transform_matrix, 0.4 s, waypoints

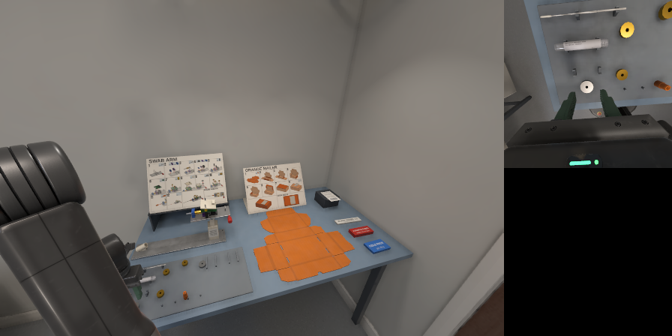R 445 47 65, 0 0 -100, -41 -91 1, 46. Camera -97 -57 707, 71 -58 -40, -63 -78 0
matrix: 0.912 -0.410 -0.001 0.445 -0.410 -0.912 -0.005 0.047 0.001 0.005 -1.000 0.065; gripper: 0.046

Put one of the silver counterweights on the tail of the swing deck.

matrix: 0.912 -0.410 0.001 0.444 -0.410 -0.912 0.000 0.049 0.001 0.000 -1.000 0.016
